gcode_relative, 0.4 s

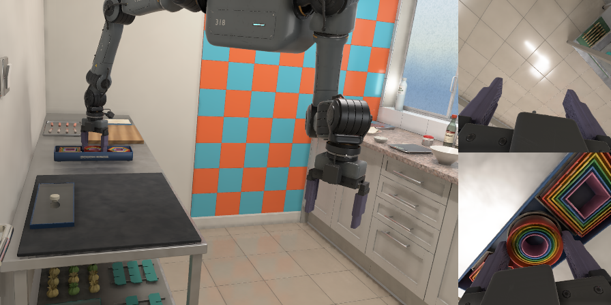R 63 -704 44, 1 0 -100, 34 -94 1, 80. L 274 421 190, 0 0 -100, 0 -100 0, 94. Base. Camera 1080 726 524, -78 -57 -26, -61 79 9

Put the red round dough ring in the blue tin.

T1 G91 G1 X0.2 Y0.0 Z-3.7 A0.0 B0.0 C0.0 S79.0
